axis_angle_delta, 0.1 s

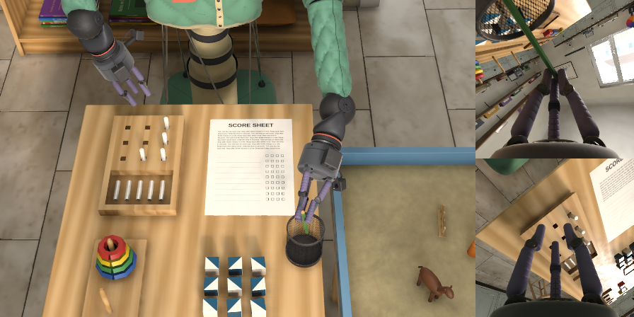R 525 -136 117, 0 34 -94, 0 94 34, 36. L 920 250 178, 90 -32 -31, 34 94 0, 12. Camera 1702 172 1357, -62 -4 -79, -2 100 -3

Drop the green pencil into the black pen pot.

right position: 0.0 0.0 0.0
left position: -0.8 0.3 -2.6; rotation: -0.04 0.13 -0.99 0.5; gripper: 3.1
